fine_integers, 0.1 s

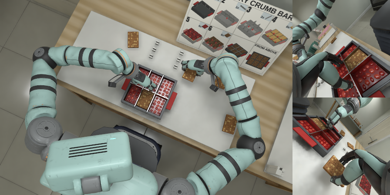R 530 -127 86, 0 -1 -100, 4 100 -1, 45, tips 13 11 104, 18 69 105, 4 69 105. L 391 32 86, -1 0 -100, -7 100 0, 57, tips 13 -4 104, 18 -74 105, 4 -74 105. Base. Camera 181 -77 1112, 16 7 -98, 41 -91 0
52969,-12682,8607,576,31375,-129,4540,1277,1081,10435,1762,6865,10530,355,6896,10495,39126,3194,8586,1068,-31310,-30,5671,1284,-445,10447,1789,-7367,10532,371,-7383,10480,0,0,0

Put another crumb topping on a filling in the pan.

49474,-8082,8637,376,31429,-2,3020,1383,2478,10236,1755,5886,10434,359,6279,10409,44263,6908,8580,2608,-31286,-87,5725,1286,-409,10446,1785,-7389,10531,375,-7379,10481,3,4,0
